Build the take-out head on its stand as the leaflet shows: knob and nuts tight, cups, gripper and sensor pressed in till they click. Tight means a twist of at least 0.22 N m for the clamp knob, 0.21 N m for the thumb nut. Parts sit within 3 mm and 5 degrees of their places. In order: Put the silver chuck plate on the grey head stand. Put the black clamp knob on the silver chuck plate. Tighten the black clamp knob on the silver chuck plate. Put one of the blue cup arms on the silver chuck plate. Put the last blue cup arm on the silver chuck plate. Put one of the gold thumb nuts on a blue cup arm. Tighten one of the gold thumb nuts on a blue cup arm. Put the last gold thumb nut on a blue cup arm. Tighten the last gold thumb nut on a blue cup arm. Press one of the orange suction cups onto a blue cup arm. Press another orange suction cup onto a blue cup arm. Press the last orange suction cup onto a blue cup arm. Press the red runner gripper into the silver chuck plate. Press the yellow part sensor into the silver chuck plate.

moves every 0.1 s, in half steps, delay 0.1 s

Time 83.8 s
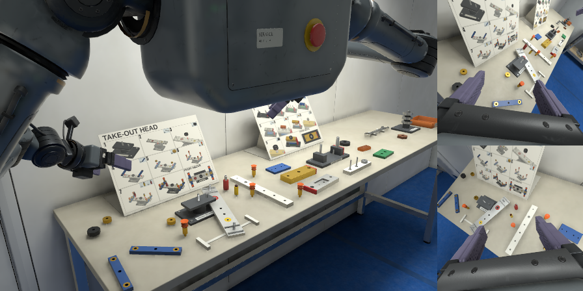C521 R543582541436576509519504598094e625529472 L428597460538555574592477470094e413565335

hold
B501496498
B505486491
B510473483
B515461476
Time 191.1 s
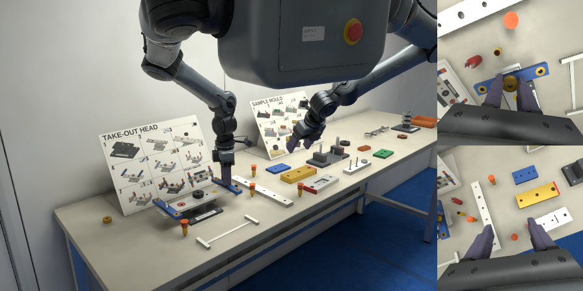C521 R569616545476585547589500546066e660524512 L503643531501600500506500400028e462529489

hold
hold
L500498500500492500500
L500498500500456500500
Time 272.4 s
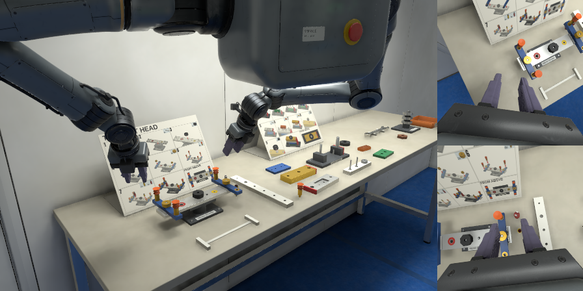C521 R511616541466586539578503562041e616562519 L440608468498586551600500505035e404504381

R622500488494560492500
R630506488498566493500
R634508486501566493500
R631512490505564494500
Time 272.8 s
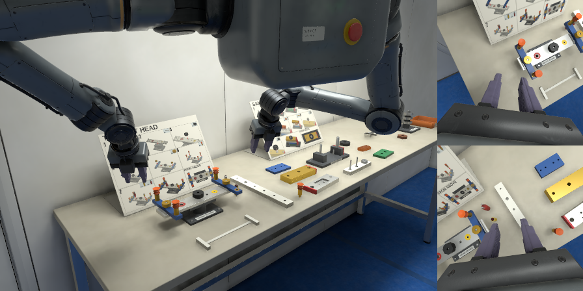C521 R537615538489589545598501521041e622573492 L440609468497586551600500505035e404504381

R621530489508562496500
R602548494510552498500
R572566498508536499500e538446586
R548576498506524499500e505450603
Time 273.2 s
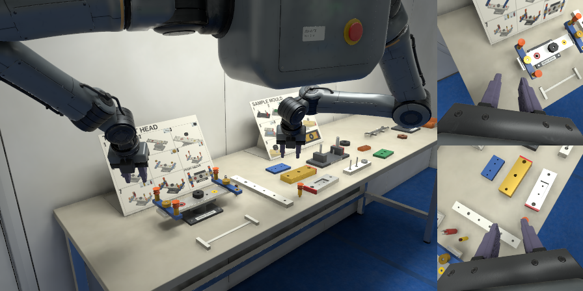C521 R563621536512586549597499477041e638565492 L440609468498586551600500505035e404504381

R530574502504516498500e484456601
R516568503e469460594
R510562501e466466578
R509550502498502499500e474476554
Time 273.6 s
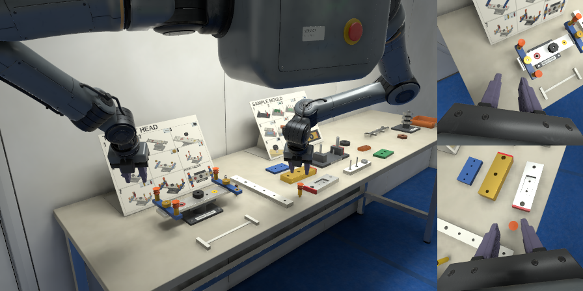C521 R571637536519584551594500465041e635554515 L440609468497586551600500505035e404504381

R506536499e482488531
R500518497
hold
hold
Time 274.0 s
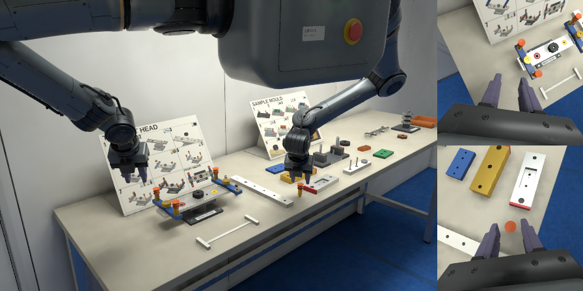C521 R572645537520584551593500464041e631551523 L440609468497586551600500505035e404504381

hold
R500510500500498503500
R502522504
R504526511
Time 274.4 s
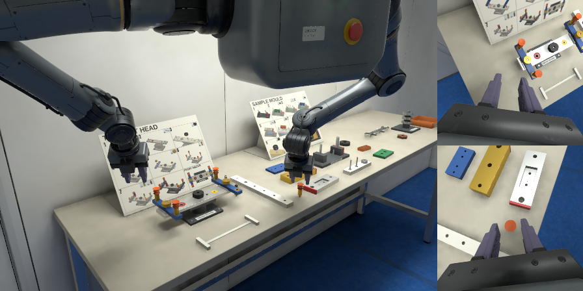C521 R572646536519584550594500465041e630550525 L440609468497586551600500505035e404504381

R503528505500500500500
R502526504
R501522506
R502516504
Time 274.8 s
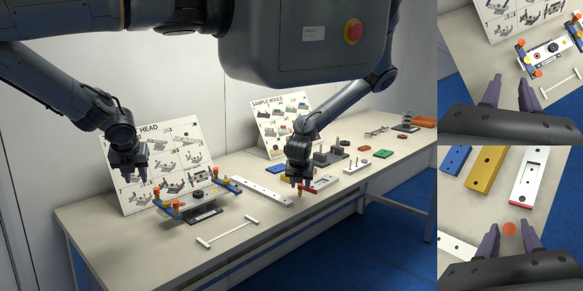C521 R573652538519584551594500465041e626548529 L440609468497586551600500505035e404504381

R502510504500500500460
hold
hold
hold
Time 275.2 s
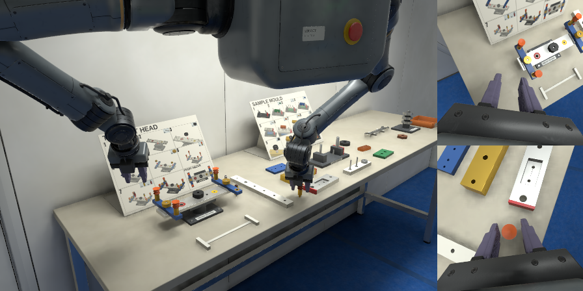C521 R573654539519584551594500465041e624548530 L440609468497586551600500505035e404504381

hold
hold
R501498498
R500486500
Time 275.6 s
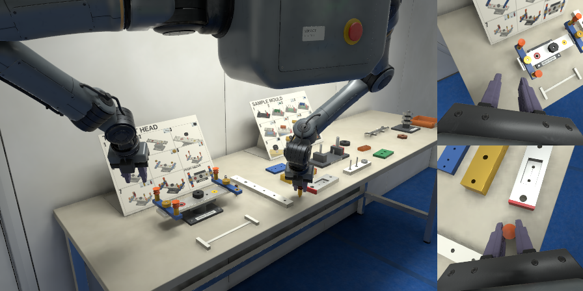C521 R573654539519584551594500465022e624548530 L440609468498586551600500505035e404504381

R497472500500498500500
R484454494497490500500
R465440489493480499500
R436440483490462499500
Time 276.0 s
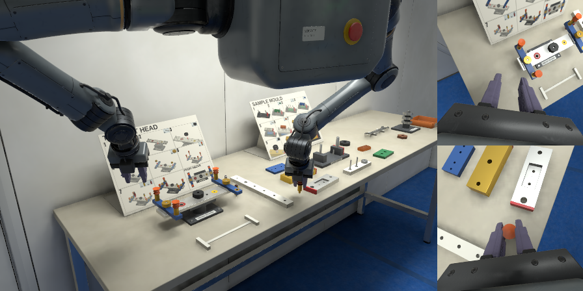C521 R571648538517585551595500468022e627547529 L440609468498586551600500505035e404504381

R410450474487446500500
R395462470489438501500
R392472467490434502500
R392476467495432503500
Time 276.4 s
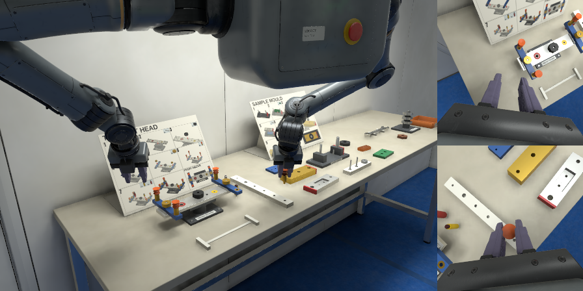C521 R553637533498589546600499505022e623545533 L440609468497586551600500505035e404504381

R392476467499432504500
R392478467503434505500
R396484468506436508500
R408492473508444509500
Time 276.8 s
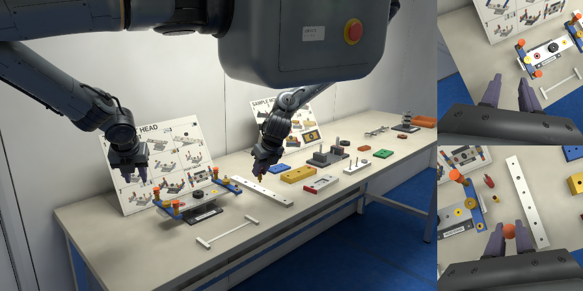C521 R529632526474589538584501554022e608537543 L440609468497586551600500505035e404504381

R424502478509454508500
R450512485508470506500e445488509
R474518491505486504500e463496503
R490512497502494501500
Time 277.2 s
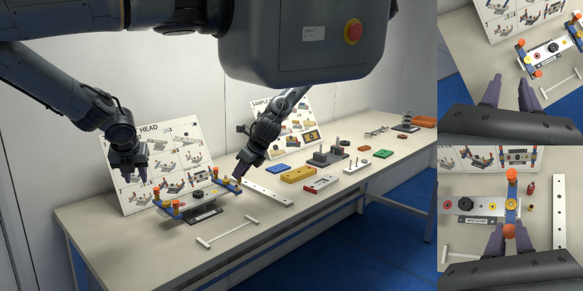C521 R512632521457585532560500580022e594532547 L440609468497586551600500505035e404504381

hold
R502502501
hold
hold
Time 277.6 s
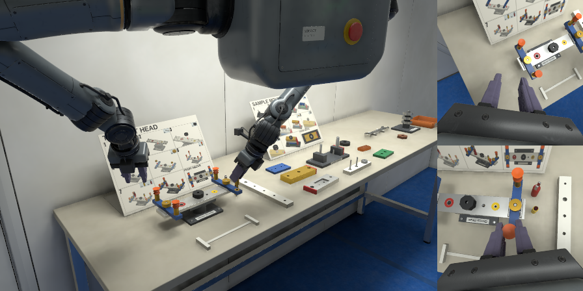C521 R511634521456584531558500582022e591532547 L440609468497586551600500505035e404504381

R500504500502502501500
R499508502e507512495
R500510500e509518492
R500510500e509516492
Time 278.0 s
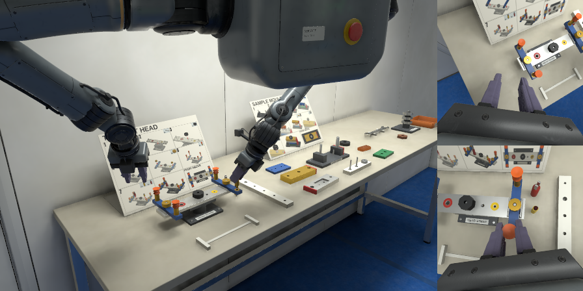C521 R511635521456584532559500581022e592533547 L440609468497586551600500505035e404504381

R500508500e505512494
R500508500e501506496
R500508503
R500508500
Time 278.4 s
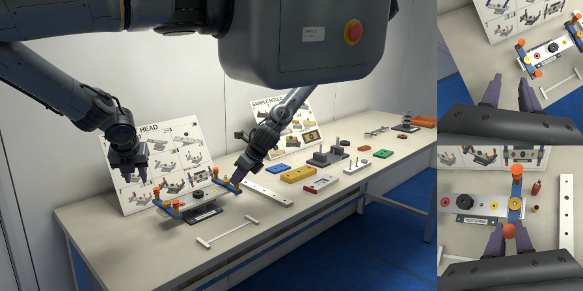C521 R511637521456584532559500581022e593536546 L440609468497586551600500505035e404504381

R500508500
R500508500
R500508500
R500506500
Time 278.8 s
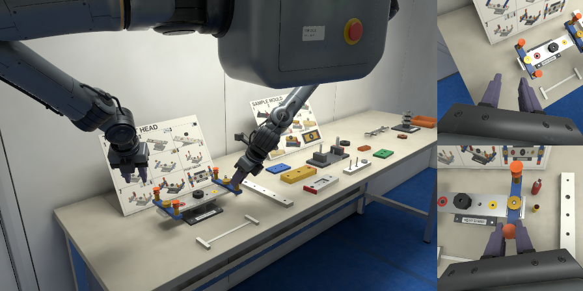C521 R511639521456584532559500581022e593536545 L440609468498586551600500505035e404504381

R501508498
R501510498
R501514498
R501516498
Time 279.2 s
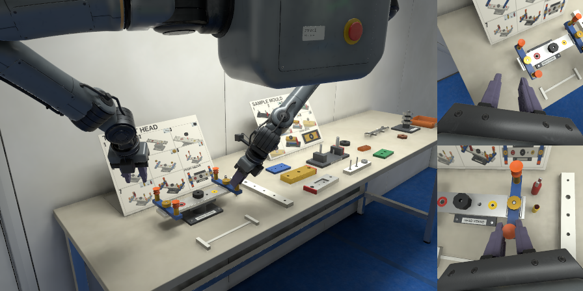C521 R511639521455583533559500581022e592536545 L440609468498586551600500505035e404504381

R501518498
R501518498e502514494
R501500498500500500500e500500500
hold
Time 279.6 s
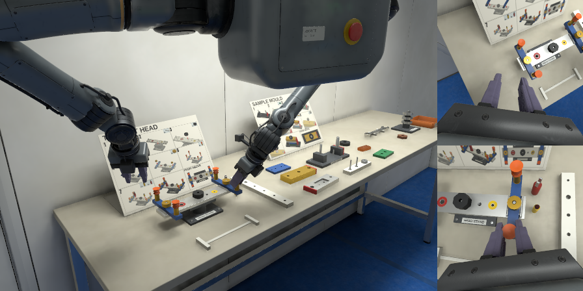C521 R511639521455583533559500581022e593537545 L440609468498586551600500505035e404504381

hold
hold
hold
hold
R500498500500500497500
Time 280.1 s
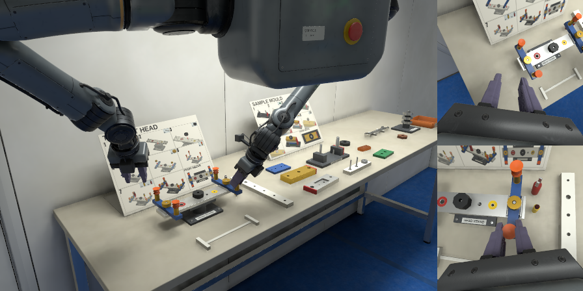C521 R511639521455583533559500581022e592536545 L440609468497586551600500505035e404504381

hold
hold
R500498500500500500500
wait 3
R500498500500500500512
hold
hold
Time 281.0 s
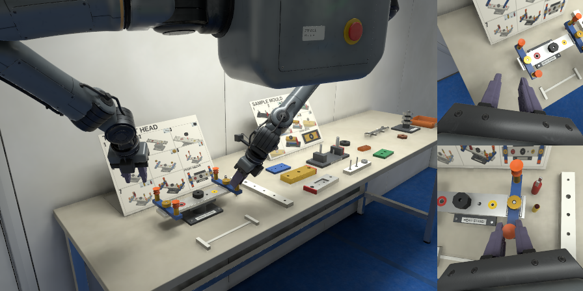C521 R511639521456584532559500581022e592536545 L440609468498586551600500505035e404504381

hold
hold
hold
R503488500
R503466500
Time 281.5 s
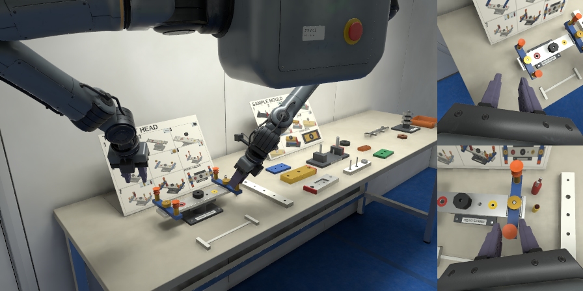C521 R511639521456584532559500581034e592536545 L440609468497586551600500505035e404504381

R502436507500498500505
R503408518500494500500
R499408541502488501500
R492430569500482503500
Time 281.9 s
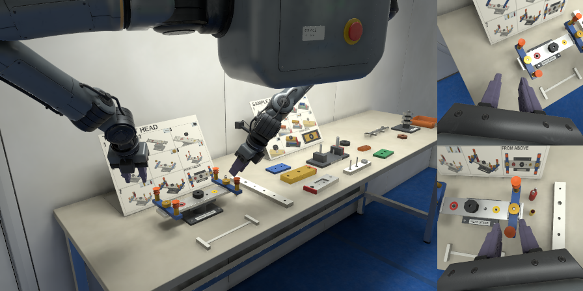C521 R512625522455584531557500582034e599530548 L440609468498586551600500505035e404504381

R484464588500478503500
R480502598502476504500
R478544589502478504500
R482580568502482504500e474526497
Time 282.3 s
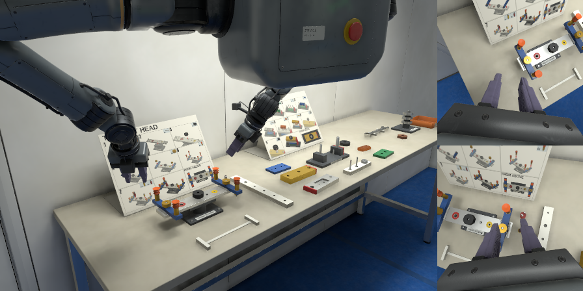C521 R509617541448582525543500590039e606519551 L440609468497586551600500505035e404504381

R485600543502488504500e461544491
R489600522
R494584508
R496560499
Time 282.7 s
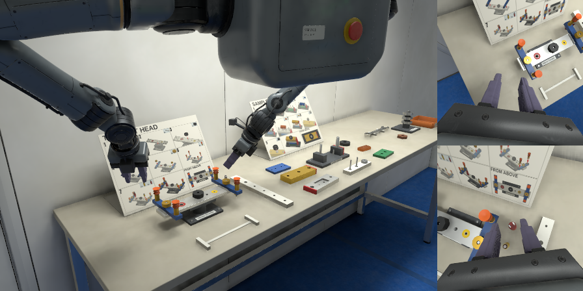C521 R505636552445581520535500594039e599527549 L440608468497586551600500505035e404504381

R498534499
R500514500
hold
hold
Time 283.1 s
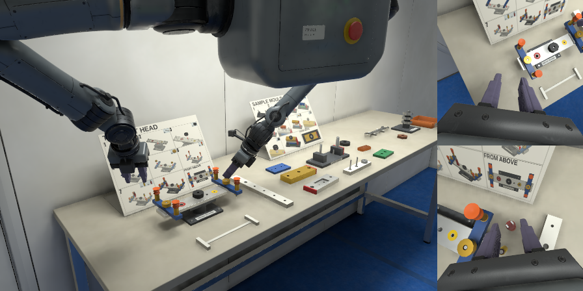C521 R505645552444581521535500594039e596533546 L440609468497586551600500505035e404504381

hold
R494512501500498500500
R492524501
R489534501
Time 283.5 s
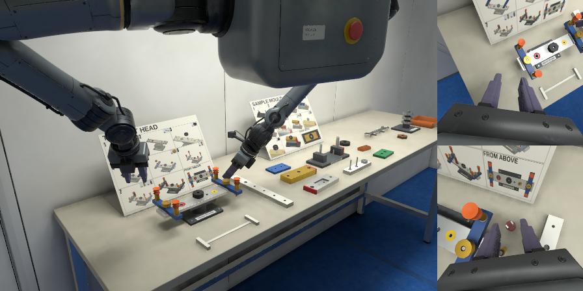C521 R504647552444581520534500594039e595534546 L440609468497586551600500505035e404504381

R489538504
R489532504
R490526502
R495520503
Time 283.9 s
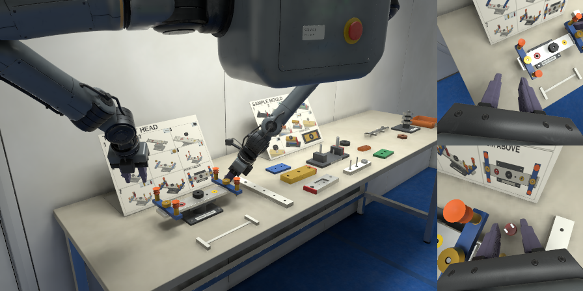C521 R502654553444581520534500594039e590539543 L440609468497586551600500505035e404504381

R497512500500500500461
R499506502
hold
hold
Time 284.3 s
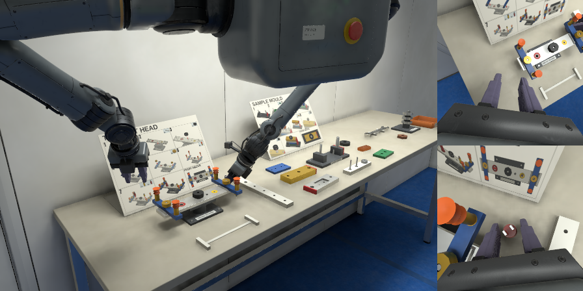C521 R501657553444581520534500594037e588541542 L440609468497586551600500505035e404504381

hold
hold
R500496500
R500484500
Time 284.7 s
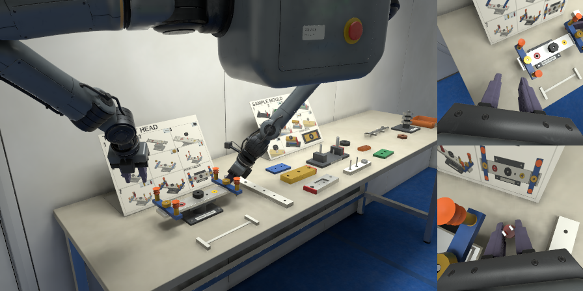C521 R501656553444581520534500594021e588541542 L440609468498586551600500505035e404504381

R500468500
R502444501
R500420500
R495400496500498500500e528434532
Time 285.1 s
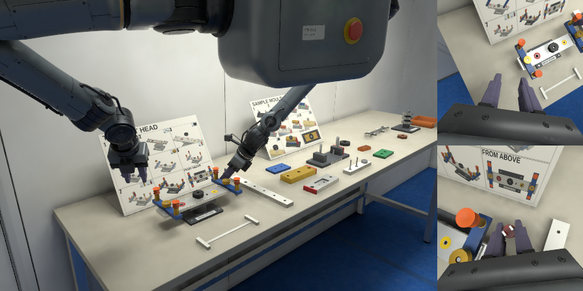C521 R501647553444580520534500594021e591537545 L440609468498586551600500505035e404504381

R489390485500496500500e523428529
R475394464500490497500
R459410443498484496500
R443438421498478499500
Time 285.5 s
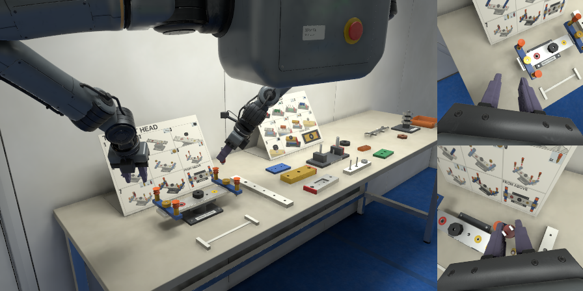C521 R497624547444581517529499596021e596522551 L440609468498586551600500505035e404504381

R433464405498474499500
R428484396498472499500
R428496396498472499500
R427506397500472500500e413514482
